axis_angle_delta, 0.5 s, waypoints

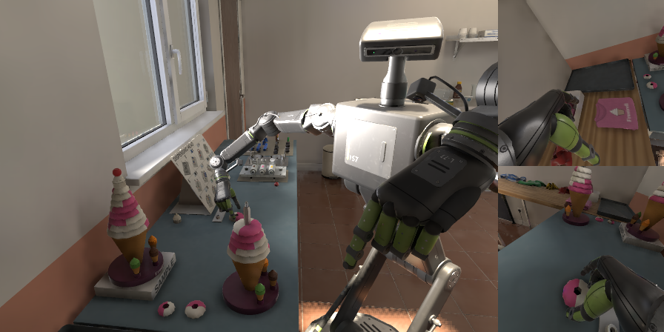R 314 -461 35, -32 28 -90, 65 76 1, 47, tips 15 4 125, 15 89 126, 6 44 73, -10 40 65, -21 39 58. L 472 351 417, -1 -18 -98, -100 8 0, 72, tips 15 12 123, 15 -106 124, 7 -43 74, -10 -40 66, -22 -40 59. Base. Camera 764 545 648, -43 -83 -35, -88 47 -4

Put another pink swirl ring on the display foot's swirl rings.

right position: 0.0 0.1 -2.4; rotation: -0.36 -0.65 -0.68 0.1; gripper: 5.4; thumb: 0.0 -0.5 -0.1; index: 0.0 0.5 -0.1; middle: 0.0 0.0 0.2; ring: 0.0 0.0 0.1; little: 0.0 0.0 0.1
left position: 0.0 0.0 0.0; rotation: -0.08 -0.95 0.31 0.4; gripper: 7.1; thumb: 0.0 0.1 0.0; index: 0.0 -0.1 0.0; middle: 0.0 0.0 0.0; ring: 0.0 0.0 0.0; little: 0.0 0.0 0.0
base: 0.0 0.0 0.0
